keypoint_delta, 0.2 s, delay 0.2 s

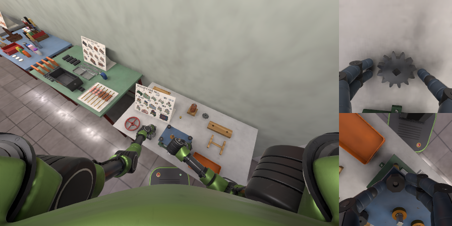R 100 870 179, 1 100 0, -96 1 -27, 34, tips 0 -27 145, 12 26 146, -12 24 146. L -167 1075 386, 0 100 0, 47 0 88, 79, tips 0 49 146, 12 -48 147, -12 -48 147. Base. Head 0 60. Camera 1094, 0 87 50, 100 0 0

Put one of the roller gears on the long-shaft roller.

R499501500499500535503500465t500492500i500507500m500509500 L500502501502499503498499495t500500500i500500500m500500500 E500500
